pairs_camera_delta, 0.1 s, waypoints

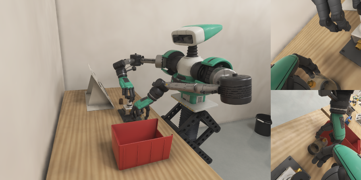R -43 54 984, -4 94 34, 53 31 -79, 49, tips 15 15 124, 24 78 125, 6 79 126, -10 40 66, -21 39 59. L 26 154 868, -3 94 33, 100 1 8, 47, tips 15 -13 124, 24 -74 126, 6 -75 125, -10 -43 56, -22 -42 51. Base. Camera 511, 4 -94 -33

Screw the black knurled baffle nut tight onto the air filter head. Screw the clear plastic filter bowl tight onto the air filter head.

R: position x=+4 y=-1 z=+10 rotation rx=+0.2 ry=+0.7 rz=-0.6 grip=-1 thumb thumb_x=+10 thumb_y=+1 thumb_z=+0 index index_x=+0 index_y=+0 index_z=+0 middle middle_x=+0 middle_y=+0 middle_z=+0 ring ring_x=+0 ring_y=+0 ring_z=+0 little little_x=+0 little_y=+1 little_z=-1 | L: position x=+1 y=+0 z=+1 rotation rx=-0.3 ry=+0.3 rz=+0.2 grip=-14 thumb thumb_x=+1 thumb_y=-20 thumb_z=-3 index index_x=-1 index_y=+8 index_z=-1 middle middle_x=+1 middle_y=+11 middle_z=-2 ring ring_x=+0 ring_y=+1 ring_z=+0 little little_x=+1 little_y=+1 little_z=+0 | base forward=+0 left=+0 turn_left=+0.0
